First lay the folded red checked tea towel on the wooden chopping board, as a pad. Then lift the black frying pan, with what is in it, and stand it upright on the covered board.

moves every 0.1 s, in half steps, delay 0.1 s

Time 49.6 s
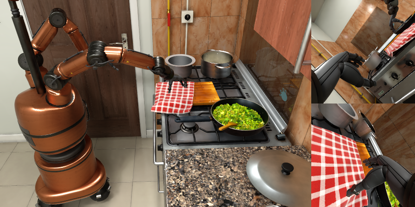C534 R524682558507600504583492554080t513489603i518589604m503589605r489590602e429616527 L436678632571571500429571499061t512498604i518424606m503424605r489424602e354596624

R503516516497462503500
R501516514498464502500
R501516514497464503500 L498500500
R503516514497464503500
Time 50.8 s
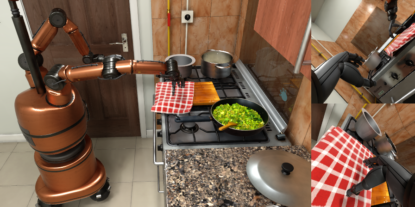C534 R525689564500600500546500589080t513489603i518589604m503590605r489590602e440638535 L436678632571571500429571499061t512498604i518424606m503424605r489424602e354596624

R500510500
R500520500502500500500
R500528500
R500530500502500500500
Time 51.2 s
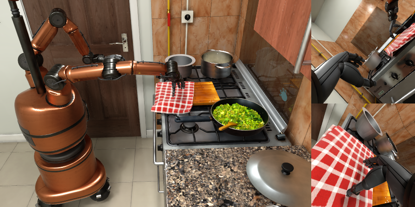C534 R525691564500600500546500589080t513489603i518589604m503590605r489590602e441639535 L436678632571571500429571499061t512498604i518424606m503424605r489424602e354596624

R498532500
R498528500
R500520500
R500522500500502500500t500501500
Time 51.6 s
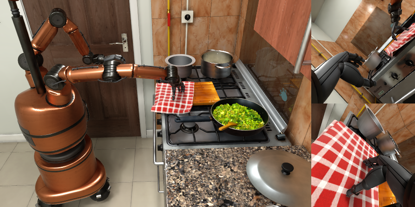C534 R525697564501600502546498589080t513489603i518589604m503590605r489590602e441641534 L436678632571571500429571499061t512498604i518424606m503424605r489424602e354596624

R503522503500506502500
R508522507498512502500t501502501
R513522511498518502500m500501501
R516520517498522502500t502505502
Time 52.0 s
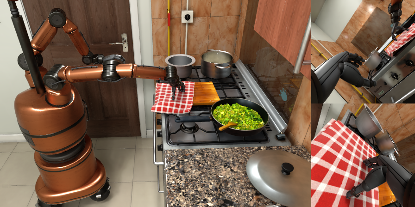C534 R525697565502600502550497587080t511486602i518589604m504589605r489590602e441640533 L435678632571570500430571499061t512498604i518424606m503424605r489424602e354596624

R518520518499524504500t502507502
R518522518499526504500t502507503m498502501
R518522515498526502500t502508503
R515522513498526502500t503508503m497502501
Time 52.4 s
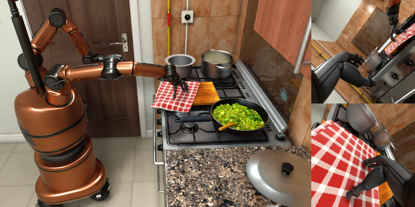C534 R529697568502600502564497577080t512486602i518589604m505589605r489590602e441639536 L435678632571571501429571499061t512498604i518424606m503424605r489424602e354596624

R514522509499526504500t503509503
R514522507499526504500t504509503
R514522507498526502500t504509503
R514522507498526502500t504509503m497500501
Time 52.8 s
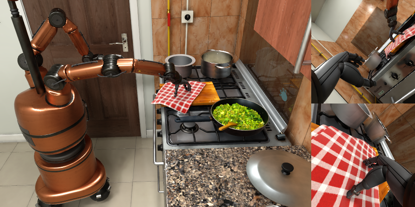C534 R532697570503600502577497564080t511488602i518589604m504590605r489590602e441636539 L435678632571570501430571499061t512498604i518424606m503424605r489424602e354596624

R514522507499526504500m497500500
R514524507499526504500t504509503
R512524506500522502500t504509503m498499500
R509522504500518502500
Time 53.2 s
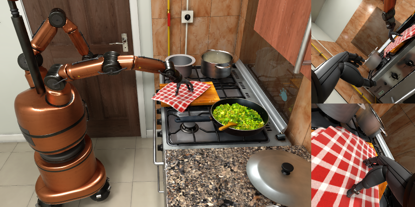C534 R535697572503600501587497549080t512489603i518589604m503591605r489590602e441634543 L435678632571570500430571499061t512498604i518424606m503424605r489424602e354596624

Rt505509503
Rt505509503
Rt505509503
Rt506510503
R502522500500502502500m499499501
R502522500500508502500
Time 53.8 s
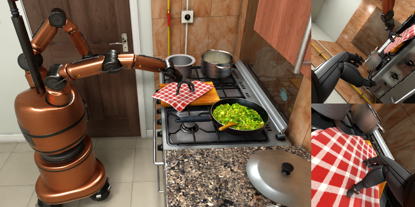C534 R536697572503600501591497542080t512489603i518589604m503590605r489590602e441634545 L435678632571571500430571499061t512498604i518424606m503424605r489424602e354596624

R502522502500514502500
R504522501498520502500
R504520499500526502500
R504520499500528502500m499498501
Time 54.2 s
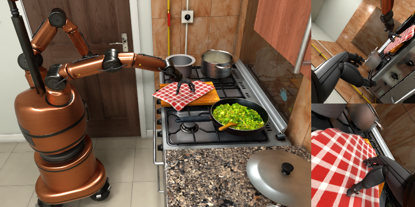C534 R537696572503600500594498535080t513490604i518589604m503591605r489590602e441633548 L435678632571570500430571499061t512498604i518424606m503424605r489424602e354596624

R504520499500528502500t505507502
R502520500500528502500
R502520498500530502500
R502520498498530502500t505506502m498497501
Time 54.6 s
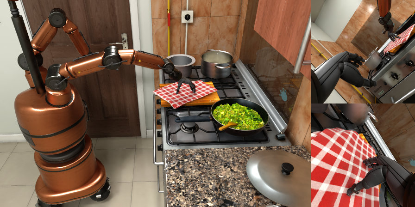C534 R538696572502600501598497518080t513491604i518589604m504591605r489590602e440630553 L435678632571571500429571499061t512498604i518424606m503424605r489424602e354596624

R502520498498530502500t505505502
R500520498500530502500
R500520498500530502500t506504501m498496501
R500520498498528502500t506503501
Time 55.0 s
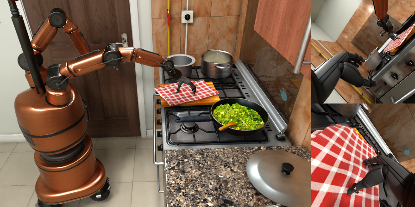C534 R538696572502600500600498498080t512492604i518589604m504591605r489590602e439630559 L435678632571571500429571499061t512498604i518424606m503424605r489424602e354596624

R500520500498530502500
R500520500500530502500t505502501m498496501
R500520498500528502500
R500520498500524502500t505502501
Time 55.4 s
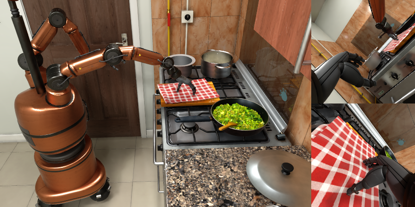C534 R538696572503600500597497476080t513491604i518589604m504590605r489590602e439632565 L435678632571571500429571499061t512498604i518424606m503424605r489424602e354596624

R500520498498520502500m498496501
R498520498t504502501
hold
hold
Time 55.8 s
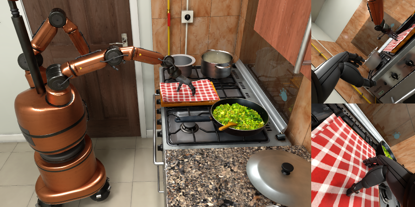C534 R539696572503600499594497465080t513490604i518589604m503590605r489590602e439634568 L435678632571571500429571499061t512498604i518424606m503424605r489424602e354596624

hold
R495508497m498496501r500499500
R493492495t502503501i500499500m499498500r500496500
R492474493t500501500m500497500r500498500
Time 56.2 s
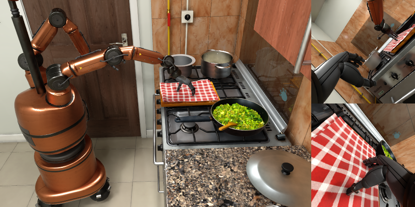C534 R538696571502600499593498465080t515491604i518589604m503589605r489590602e439633568 L436678632571571500429571499061t512498604i518424606m503424605r489424602e354596624

R490454490502504500500t498502501i500499501m501499500r500496500
R487446476503508495500t497500500i500498501m501498500r500499500
R485450458506512490500t498504500i500494501m501495500r500496500
R479458435509516486500t499509502i500493502m500498500r500495500
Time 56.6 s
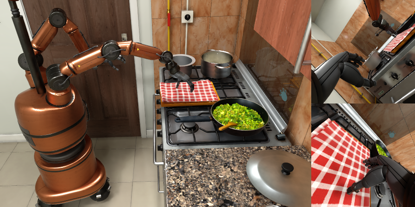C534 R536688569503600500592497462080t514493604i518588605m503587605r490586602e437626567 L436678632571571500429571499061t512498604i518424606m503424605r489424602e354596624

R476462419511522483500t500504500i500498500m500496500r500496500
R475464407512526481500t500503500i500497500m500495500r500496500
R475466405512526479500t500506499i500492499r500496500
R475466405512526479500t500502499m500495500r500496500
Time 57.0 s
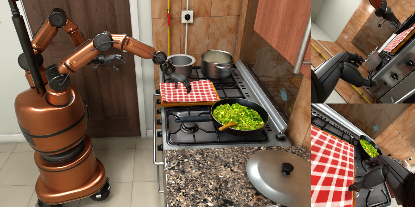C534 R532680553516599506585490448070t513499605i518582606m503582605r490582602e430612563 L436678632571571500429571499061t512498604i518424606m503424605r489424602e354596624

R477468405514528479500t500502499i500498499m500495500r500496500
R485476405514528479500t500503500i500497500m500495500r500495500
R495486405512526479500m500499500
R506498406512526479500t500515500i500490500m500497500
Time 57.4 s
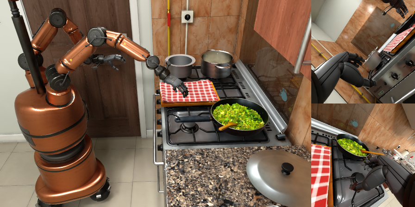C534 R528673530535593511568483429059t513503604i518575605m503575605r490576602e425604559 L436678632571571500429571499061t512498604i518424606m503424605r489424602e354596624

R514508405512528479500t500501500i500501500m500499500
R520512405512526479500i500502500
R522514407512526479500t500493500i500506500m500501500r500501500
R520514407514526479500
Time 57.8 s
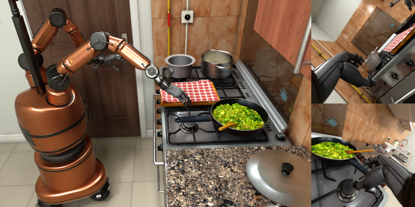C534 R532674510551585511550480416053t513507605i518573605m503574605r490574602e429609554 L436678632571571500429571499061t512498604i518424606m503424605r489424602e354596624

R519512412512526481500t500497500
R516510427511522483500r500501500
R513510446507516486500
R508504470
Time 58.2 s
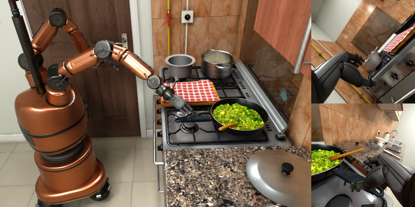C534 R536677492564577508532483407058t513504605i518575605m503575605r490575602e435618547 L436678632571571500429571499061t512498604i518424606m503424605r489424602e354596624

R502500489502504498500
hold
hold
R507510503
